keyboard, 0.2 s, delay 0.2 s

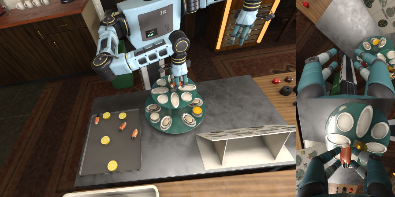R 68 524 510, -1 100 0, -22 0 98, 20, tips 19 -17 130, 19 19 131, -19 18 131, -19 -18 131. L 376 421 661, 0 100 0, -65 0 -76, 41, tips 18 29 131, 19 -28 132, -19 -28 131, -19 29 131. Base. Camera 824, -12 77 63, 99 15 0

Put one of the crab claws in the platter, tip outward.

R> d10 f22 w7 e2 x15
